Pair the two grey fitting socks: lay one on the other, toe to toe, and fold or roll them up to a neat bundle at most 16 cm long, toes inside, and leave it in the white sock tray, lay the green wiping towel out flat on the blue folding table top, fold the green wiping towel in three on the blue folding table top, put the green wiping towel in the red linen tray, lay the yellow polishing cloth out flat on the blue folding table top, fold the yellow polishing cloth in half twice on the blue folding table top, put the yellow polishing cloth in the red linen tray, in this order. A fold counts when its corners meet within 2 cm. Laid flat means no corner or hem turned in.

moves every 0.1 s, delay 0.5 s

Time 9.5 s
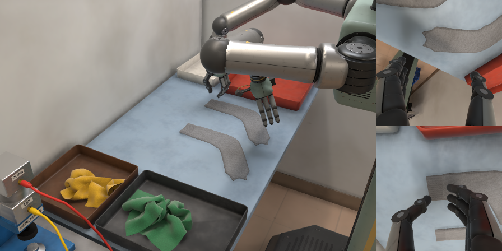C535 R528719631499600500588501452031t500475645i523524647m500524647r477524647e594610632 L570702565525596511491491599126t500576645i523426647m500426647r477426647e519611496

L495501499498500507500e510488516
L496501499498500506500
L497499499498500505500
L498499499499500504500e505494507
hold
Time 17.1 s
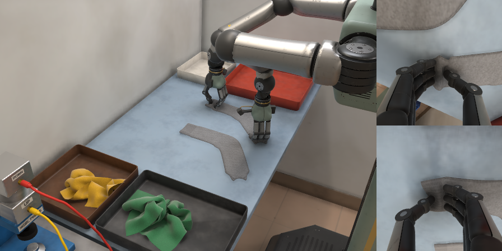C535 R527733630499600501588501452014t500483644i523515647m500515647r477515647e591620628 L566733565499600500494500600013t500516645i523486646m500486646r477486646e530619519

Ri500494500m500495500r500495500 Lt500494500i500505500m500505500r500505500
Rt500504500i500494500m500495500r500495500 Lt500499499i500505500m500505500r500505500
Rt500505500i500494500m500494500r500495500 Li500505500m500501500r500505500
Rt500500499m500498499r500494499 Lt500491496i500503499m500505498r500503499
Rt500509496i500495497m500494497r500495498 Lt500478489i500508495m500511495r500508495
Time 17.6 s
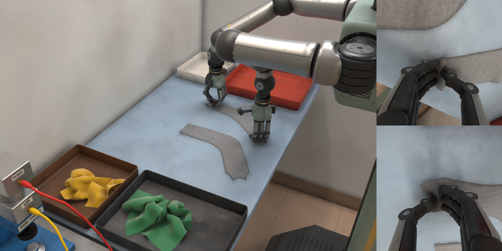C535 R527733630499600501588501452002t500488645i523508647m500508647r477508647e591620628 L566732566499600500494500600002t500511646i523493647m500491647r477493647e530619519

Rt500522489i500488494m500486494r500489495 Lt500467481i500514492m500517492r500513492
Rt500532480i500483490m500480490r500484491 Lt500466478i500514492m500520491r500514492
Rt500533478i500484491m500478490r500484491
Ri500490495r500488493 Li500505497m500522490r500505498
Ri500497499r500491495 L501502497
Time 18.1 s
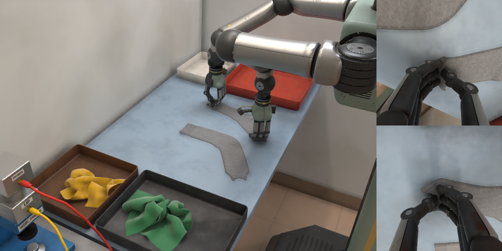C535 R527733630499600501588501452000t500489645i523502647m500507647r477503647e591620628 L566732565499600500494500600000t500510645i523499646m500492647r477499646e530619519

Rt500530479r500492495
Rt500530480 Lt500475482
R503501499 L501501498m500527489
R504497499 L501498501t500480486
R505492499 L501492503
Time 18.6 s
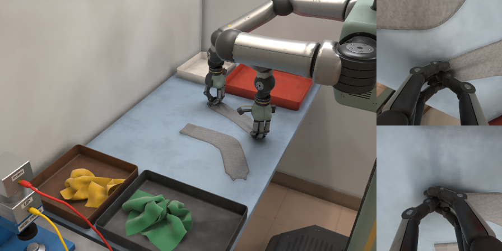C535 R527733630499600501588501452000t500493644i523486638m500509647r477494642e591620628 L566732566499600500494500600000t500503643i523512639m500487648r477512639e530619519

R506483498 L500484506
R507477497i500499500m500474488 L501478506i500501500m500530487
R507475497m500472486 L501475504t500482487i500502500m500532487r500502500
R504476496t500522484i500499499m500471486 L499475500t500480486i500503500m500533486r500503499
R500478493 L497476495
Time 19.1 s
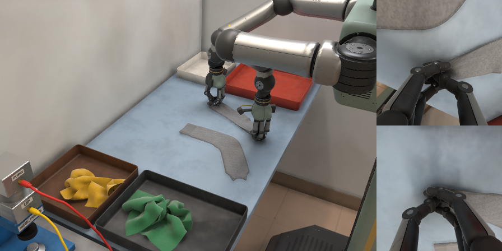C535 R528732630500600501588501452000t500495643i523486639m500511648r477494642e592619630 L566731566499600499494501600000t500495639i523512638m500484649r477512639e530618519

R496479489 L495478489t500479485i500503499m500534485
R493480485 L493481485
R491482481 L493484483m500535485r500501500
R491485481t500520485 L491485482
R491488481m500469486r500496498 L491488480
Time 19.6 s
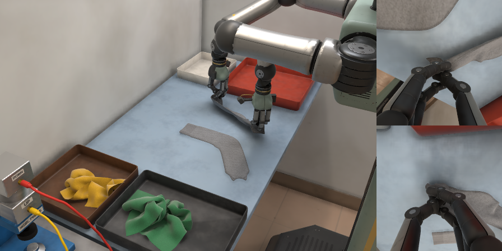C535 R530720629499600501588501452000t500502640i523485638m500514650r477489640e595610634 L566719568499600500494500600000t500495640i523514639m500482651r477514638e529609518

R490490480 L491491479
R490492479t500521485r500496499 L491494478e492492479
R490495478 L490497477
R490498478r500496498 L489499478
R490500478 L489501477
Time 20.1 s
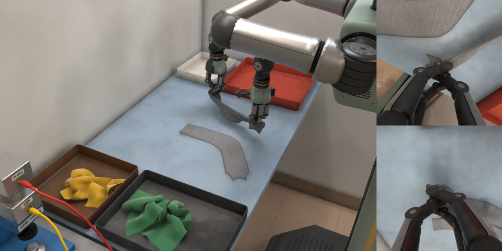C535 R525711621499600501588501452000t500502640i523485638m500514650r477489639e592606629 L561710560499600500494500600000t500494641i523516638m500481651r477515638e524603508

R490501478t500521484m500468485r500495497 L489501478
R490501477m500467485 L490502479
R489502477t500522484 L490502479
R489503478t500523484 L490503478
R491504480 L490503479t500481484
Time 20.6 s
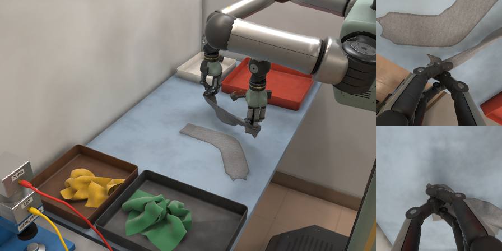C535 R519709609500600501588501452000t500503641i523485638m500515650r477488640e586606621 L555708549499600500494500600000t500493641i523516638m500481651r477516638e520600495

R494503485 L493502483
R497502490m500465484 L496502489
R499501496 L499501495e500498496
hold
hold
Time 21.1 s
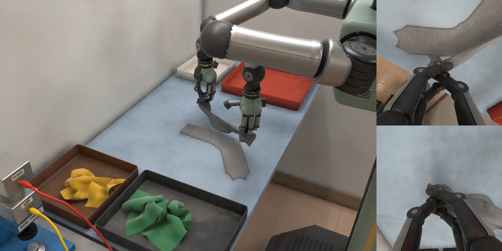C535 R513710597500600501588501452000t500504641i523485638m500516651r477487640e580609610 L549710537500600500494500600000t500493641i523516638m500481651r477516638e517601483

hold
hold
hold
R502499501
Rt500521483 L502500501
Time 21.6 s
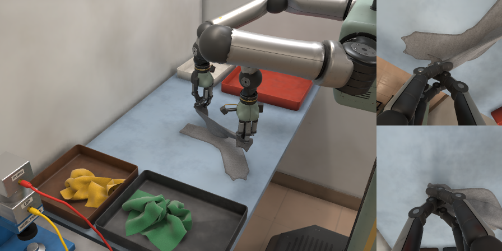C535 R511711594500600501588501452000t500504642i523485638m500516651r477487640e579611607 L547711533499600500494500600000t500493641i523516638m500481651r477516638e517600480

hold
hold
hold
hold
hold
hold
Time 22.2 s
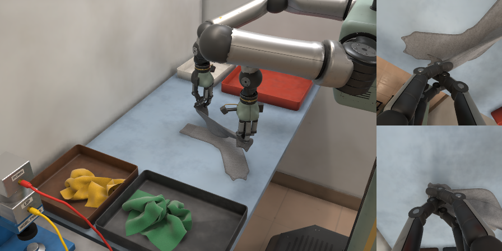C535 R511711594500600501588501452000t500504642i523485638m500517652r477487640e579611608 L547711533499600500494500600000t500493641i523516638m500481651r477516638e517601480

R505499501 L504499500
R508499501 L508498500m500536484
R512499501e504496508 L513499501
R515499501 L516500501
R517499501 L516500501
R517499501 L516499502
R518499500 L516500501
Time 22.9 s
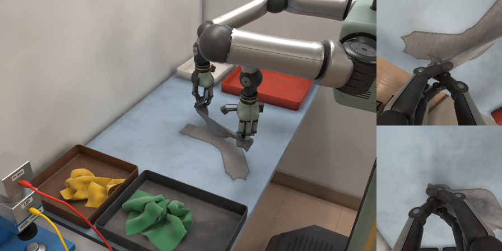C535 R512711594500600501588501452000t500504642i523485638m500517652r477487640e580610609 L548711533499600500494500600000t500493641i523516638m500481651r477516638e517601481

R519499499 L517500500
R518498499 L517500499
R516499498 L515500499
R509504497 L509504497
R501509497 L501508496
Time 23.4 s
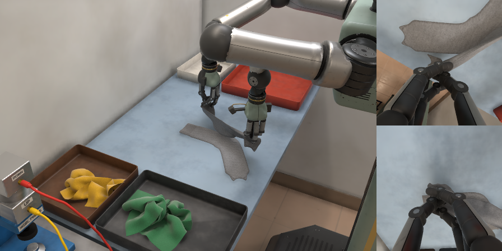C535 R519711594499600501588501452000t500504642i523485638m500517652r477487640e584608617 L555711534499600500494500600000t500493641i523516638m500481651r477516638e518602486

R495511496 L495510495
R492511495 L492511494
R492511493 L492511494
R493511492 L492510494e498504492
R492510493 L492510493
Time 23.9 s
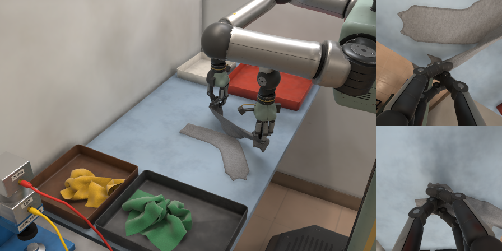C535 R526712593499600501588501452000t500504642i523485638m500517652r477488640e586608621 L562712533499600500494500600000t500493641i523516638m500481651r477516638e518604489

R491509493 L492509494
R491509493 L491509493
R490506494 L489507493
R490506493 L489507493
R489507492 L489506493
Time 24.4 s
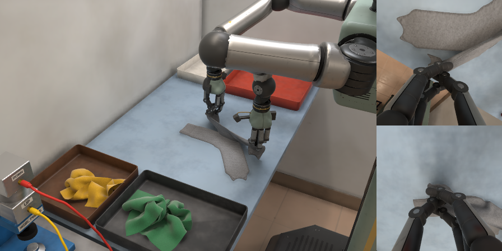C535 R521719590500600501588501452000t500504642i523485638m500517652r477487640e582613615 L557718530499600500494500600000t500493641i523516638m500481652r477516638e517607485

R489506493 L489506493
R490506494 L489507492
R490505493 L490507492
R490505492 L490506493e499509486
R490505493 L490506493e499513482
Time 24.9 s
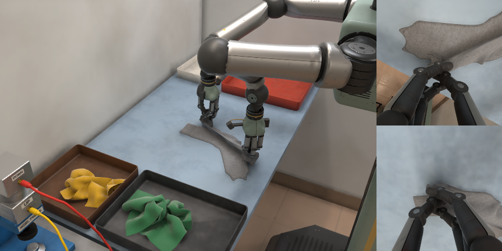C535 R515724586500600501588501452000t500504642i523485638m500517652r477487640e578617606 L551723527500600500494500600000t500493641i523516638m500481652r477516638e516610478

R489506493 L490506493
R489505493 L489505493
R491506493 L489505493
R493504495 L492504494
R495502495 L494502496
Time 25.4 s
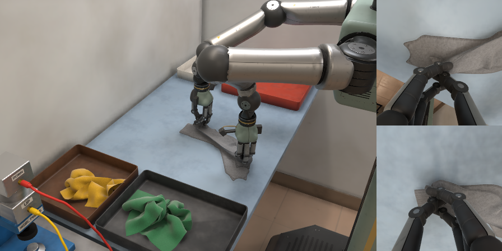C535 R509727582500600501588501452000t500505641i523485638m500517652r477488640e575623594 L545727523500600500494500600000t500492641i523516638m500481652r477516638e515614470

hold
hold
R503499501
hold
L501500500
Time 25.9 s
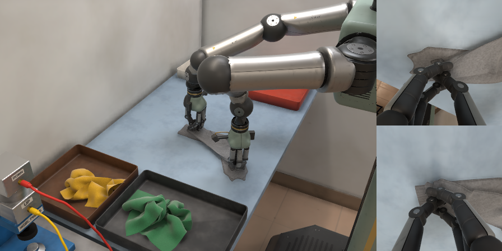C535 R503731579500600501588501452000t500504642i523485638m500517652r477487640e574631579 L539730519500600500494500600000t500493641i523516638m500481652r477516638e516615464

hold
hold
R505498501
hold
hold
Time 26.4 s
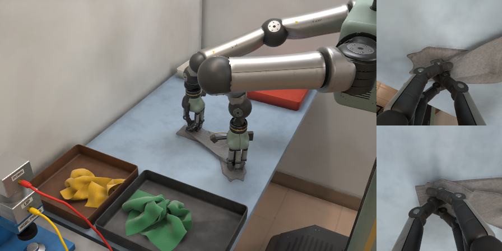C535 R502731578500600501588501452000t500505641i523485638m500517652r477488640e574631578 L538730519499600500494500600000t500492641i523516638m500481652r477516638e516615464

hold
hold
R505496500 L502495502
R506492500 L503491504
R507488502 L504487506
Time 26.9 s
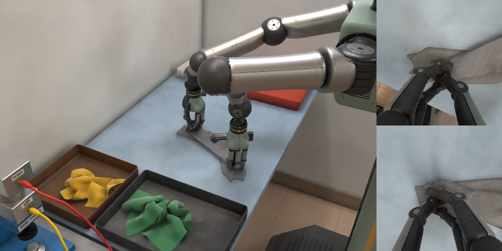C535 R502731578500600501588501452000t500504642i523485638m500517652r477487640e574630579 L538730519499600500494500600000t500493641i523516638m500481652r477516638e516615464

R509486502 L505484508
R509484502 L505483509
R509485501 L505483509
R509485502 L506484508
R510485503 L507485508
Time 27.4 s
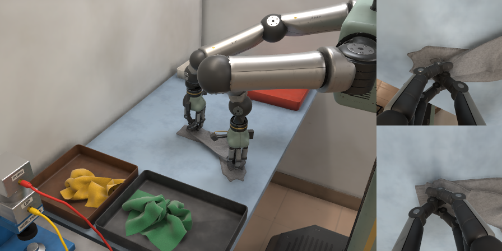C535 R503728578500600501588501452000t500505641i523485638m500517652r477487640e573627584 L539727520499600500494500600000t500493641i523516638m500481652r477516638e516614465

R511485504 L508485509
R511485505 L509485508
R512486507 L509486507
R512486508 L510486507
R513487508 L512486506
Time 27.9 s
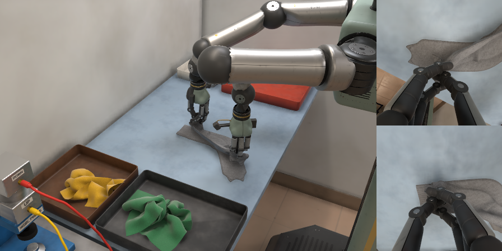C535 R507720579499600501588501452000t500504642i523485638m500517652r477487640e575619595 L541719524499600500494500600000t500493641i523516638m500481652r477516638e516609469

R513487508 L513488506
R513488508r500498499 L513489507
R514490508 L513489508
R515491509 L514491509
R516491509 L515492510
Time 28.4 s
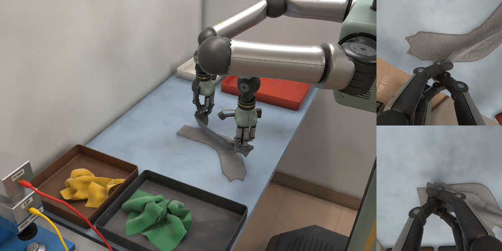C535 R513713583499600501588501452000t500505641i523485638m500517652r477486639e578612605 L546711528499600500494500600000t500493641i523516638m500481652r477516638e516605473

R516492509 L515493510e502494517
R515493509 L515494509
R512495508 L513496508
R509498505 L510498506
R505498502 L505498503
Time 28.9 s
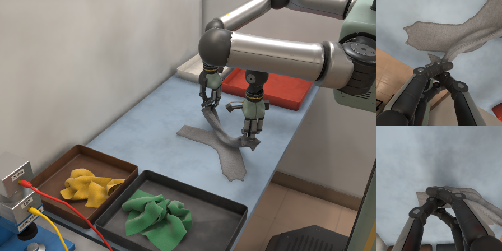C535 R520708587499600501588501452000t500504641i523485638m500517652r477484638e582608615 L553706533499600500494500600000t500493641i523516638m500481652r477516638e517602480

R503499500
hold
hold
hold
hold
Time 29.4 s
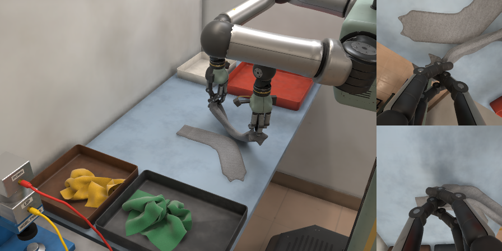C535 R525706591499600501588501452000t500505641i523485638m500517652r477484638e586606621 L558705536499600500494500600000t500493641i523516638m500481652r477516638e518600487

R500499500
R499499499
hold
R501500500
hold
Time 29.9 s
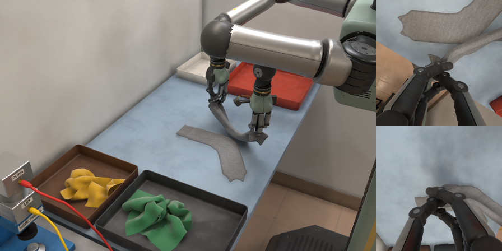C535 R525706590500600501588501452000t500505641i523485638m500517652r477484638e586606621 L558704536499600500494500600000t500493641i523516638m500481652r477516638e518600487

hold
hold
hold
hold
hold
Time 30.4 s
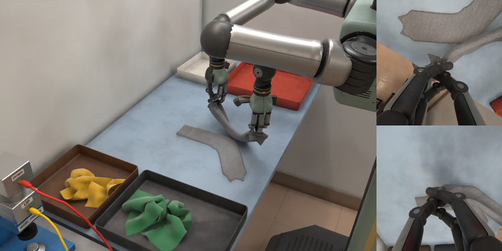C535 R525706590500600501588501452000t500505641i523485638m500517652r477484638e586606621 L558704536499600500494500600000t500493641i523516638m500481652r477516638e518600487

hold
hold
hold
hold
R499499498 L499500498
R495499496 L496500497
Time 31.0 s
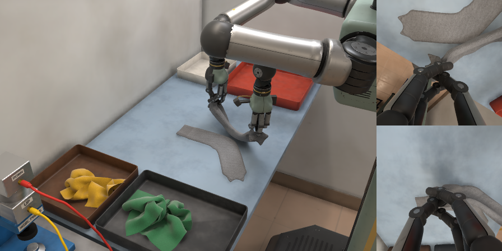C535 R525706590500600501588501452000t500505641i523485638m500517652r477484638e586606621 L558704536499600500494500600000t500492641i523516638m500481652r477516638e518600487

R492499494 L492500494
R490499493 L490500493
R489499492 L489500492
R489499492 L490500492
R489498492 L490501492
R489499492 L490501493
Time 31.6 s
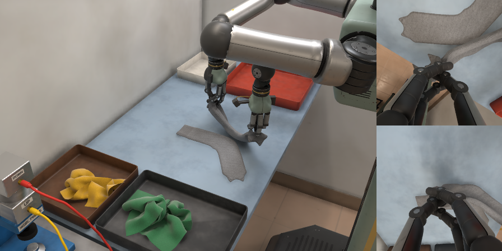C535 R522706589500600501588501452000t500505641i523485638m500517652r477484638e584606618 L556705535499600500494500600000t500493641i523516638m500481652r477516638e517600484

R490501493 L490503493
R491504493 L491505493
R492508494 L492508495
R494511495 L494510496
R495512496 L495512496
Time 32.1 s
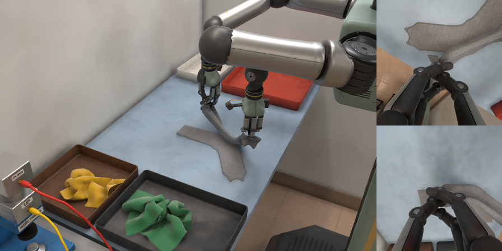C535 R515706585500600501588501452000t500505641i523485638m500517652r477484638e580607610 L550705531500600500494500600000t500493641i523516638m500481652r477516638e516601476

R496513496 L495512497
R496512497 L495511497
R495511496 L495511496
R495511496 L495511495e500505497
R495512496 L495512495
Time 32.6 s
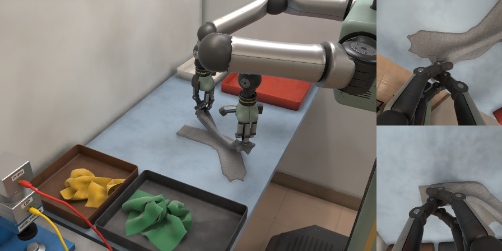C535 R510711582500600501588501452000t500505641i523485638m500517652r477484638e577612602 L545711528500600500494500600000t500493641i523516638m500481652r477516638e516604472

R495511496 L495511496
R496511496 L495511496
R496511496 L495512497
R496512496 L495512497
R495512496 L496512496
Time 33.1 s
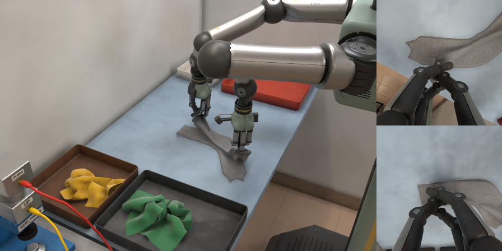C535 R507718579500600501588501452000t500505641i523485638m500517652r477484638e575618595 L541717526500600500494500600000t500492641i523516638m500481652r477516638e516608470

R495512496 L495511496
R495510496e501516472 L494511496
R496509495500500501500e500503488 L494510496
R499507497e499496499 L496508496
R502505500e499497502 L498506498
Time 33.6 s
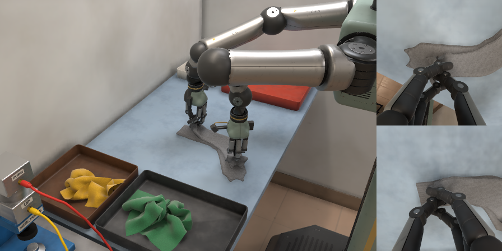C535 R503725577500600501588501452000t500505641i523485638m500517652r477484638e573625584 L538724523500600500494500600000t500493641i523516638m500481652r477516638e515612467

R502502501 L499503499
hold
hold
R503499500
hold
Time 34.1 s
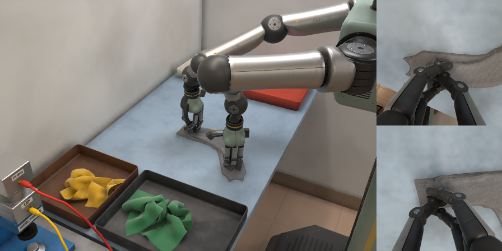C535 R500730575500600501588501452000t500506641i523485638m500518652r477484638e573627578 L535730521500600500494500600000t500492641i523516638m500481652r477516638e516615465

hold
L501499501
L502499502
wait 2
L501499500
hold
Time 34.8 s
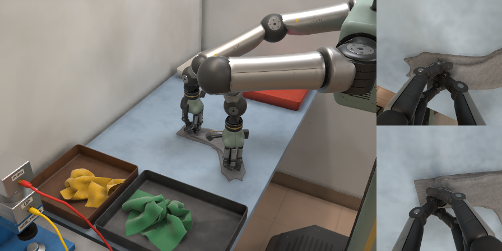C535 R500730575499600501588501452000t500505641i523485638m500517652r477484638e573627578 L534730521500600500494500600000t500493641i523516638m500481652r477516638e516615465

Rt500516487i500503502m500467485r500504502 Lt500485487i500496502m500533486r500496502
Rt500501496i500518506m500485492r500519506 Lt500503497i500481507m500517492r500481506
Rt500477503i500534508m500505496r500536508 Lt500526505i500464509m500498496r500471508
Rt500469504i500536507m500511496r500537507 Lt500530505i500463507m500491496r500468506
Rt500462507i500516504m500495496r500516504 Lt500539507i500484503m500505496r500485503
Rt500456506i500485497m500479494r500484497 Lt500544506i500517497m500520495r500512498
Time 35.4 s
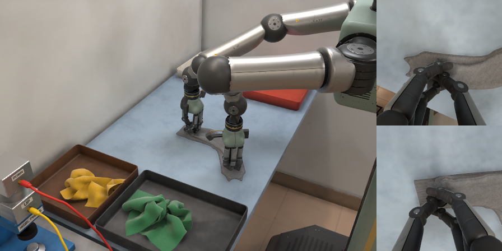C535 R500730575499600501588501452000t500505641i523485638m500517652r477484638e573627578 L535730521499600500494500600000t500493641i523516638m500481652r477515638e516615465

Rt500483503i500472492m500470491r500471492 Lt500518503i500530492m500529492r500525493
Rt500507497i500471490m500472490r500470490 Lt500494497i500530490m500528490r500527491
Rt500521494i500480493m500479493r500480493 Lt500468487i500519492m500522492r500519493
Rt500485496i500518507m500516507r500518507 Lt500471487i500508498m500511497r500508498
Rt500485497i500538508m500536508r500538508 Lt500487492i500499502m500502501r500499502
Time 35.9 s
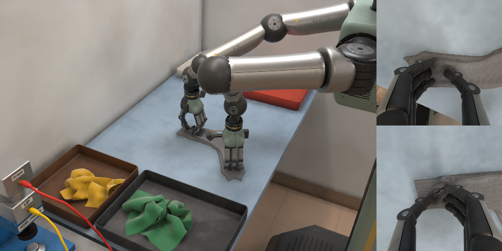C535 R500730575499600501588501452029t500468649i523514646m500514646r477514647e573627578 L534730521499600500494500600029t500531649i523486646m500485647r477489646e516615465

Rt500486499i500537507 Lt500497496i500494504m500500502r500494504
Rt500500499 Lt500505500i500492505m500499502r500492505
Rt500507499 Lt500509501i500492504m500498502r500492504
Rt500511500 Lt500511502i500493504m500497502r500493504
Rt500512500 Lt500510501m500497502
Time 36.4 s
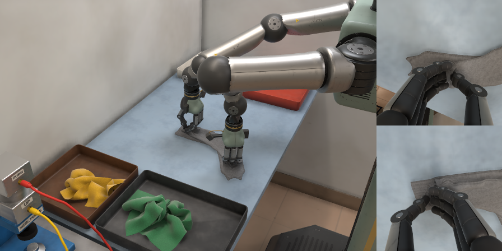C535 R500730575499600501588501452025t500461646i523503645m500503645r477503645e573627578 L534730521499600500494500600000t500526644i523514639m500507641r477514639e516615465

Rt500505499i500497499m500497499r500497499 Lt500508501i500496502m500497502r500496502
Rt500516495i500488497m500488497r500488497 Lt500506500
Rt500527490i500481495m500481495r500481495 Lt500505500i500498501m500498501
R503497500t500523492i500485496m500485496 L501497500t500504500i500498501r500498501
R502492501t500495503i500510502m500510502r500510502 L501493500
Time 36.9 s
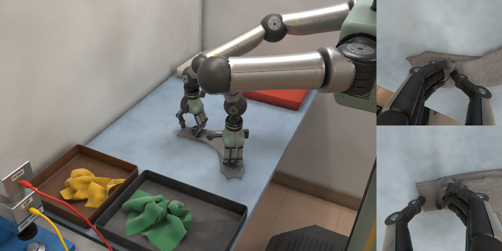C535 R500730575499600501588501452042t500465645i523526647m500525647r477526647e573627578 L535730521499600500494500600013t500535645i523504645m500504645r477504645e516615465

R502485502 L502488500t500503500m500499500
R503479502 L502482498
R506475503 L502479495t500482500i500479501m500478501r500479501e501485494
R508475506500500499500e500485511 L503478493t500485500i500473500m500473500r500473500
R509476510e501490515 L503479491i500476500m500476500r500476500
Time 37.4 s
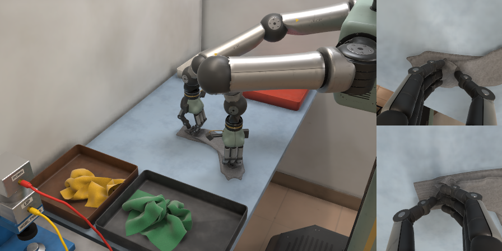C535 R500729575499600501588501452006t500488638i523511643m500511643r477510643e573626578 L534729521500600500494500600022t500541645i523501646m500502646r477501646e516615465

R511479512 L503481488
R512479515e504487524 L503482487
R514483516 L504485483e504490482
R514486516 L503487483
R512490513 L502490486
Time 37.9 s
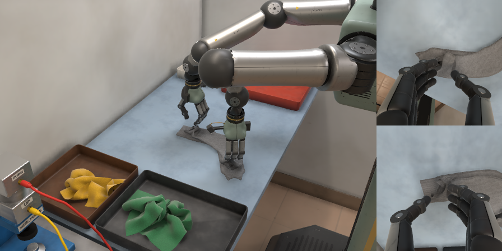C535 R503716578500600501588501452035t500473645i523526646m500526646r477526646e573616586 L535717518499600500494500600034t500529645i523478646m500478646r477478647e516608460

R509495509 L502495490
L502497496
hold
R502499500
hold
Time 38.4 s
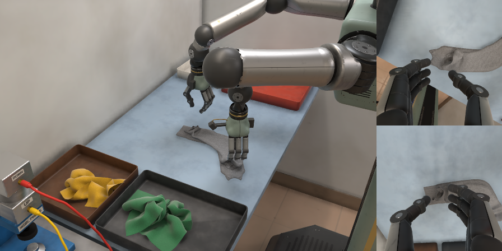C535 R508709585500600501588501452035t500473645i523526646m500526646r477526646e576607600 L536711510499600500494500600036t500528645i523474647m500474646r477474647e519603449

B502502500
L501499500 B508511500
B517522500
R499501499500500500500 B522528500
R496502497 B519525500
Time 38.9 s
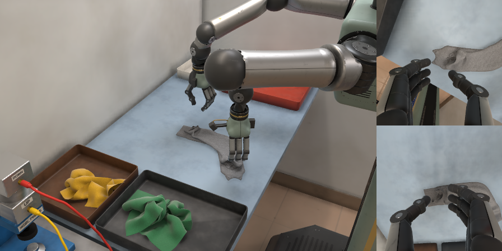C535 R509708586500600501588501452035t500473645i523526646m500526646r477526646e577607601 L536710509499600500494500600036t500528645i523474647m500474646r477474647e519603448

B511515500
hold
hold
hold
hold
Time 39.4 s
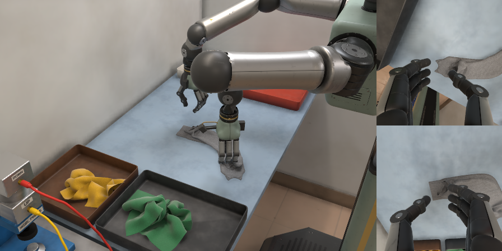C535 R496709581500600501588500452035t500473645i523526646m500526646r477526646e565607596 L523711503500600500494500600036t500528645i523474647m500474646r477474647e507603443

hold
hold
hold
hold
hold
